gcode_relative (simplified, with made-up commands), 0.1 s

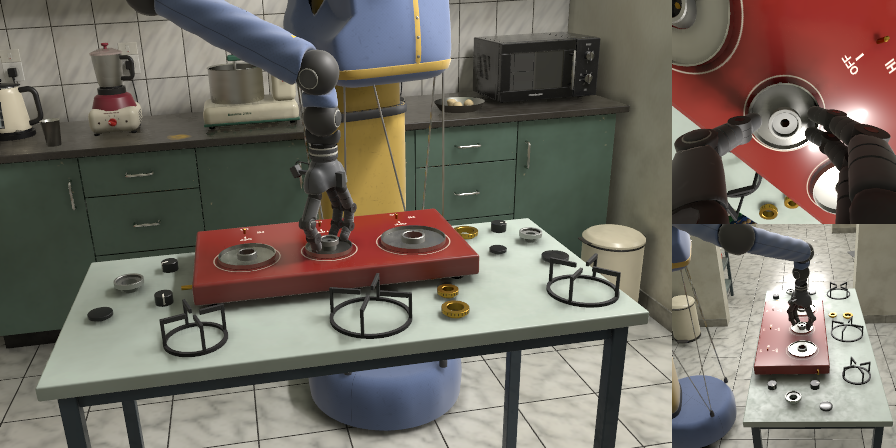R 652 -446 90, -1 0 -100, -52 85 0, 59, tips 0 -41 176, 15 40 178, -15 41 178. Base. Camera 1953 -950 632, -87 35 -34, 39 92 -5

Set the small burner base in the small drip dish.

G91 G1 X-0.1 Y-0.1 Z6.0 A0.0 B0.0 C0.0 S69.6
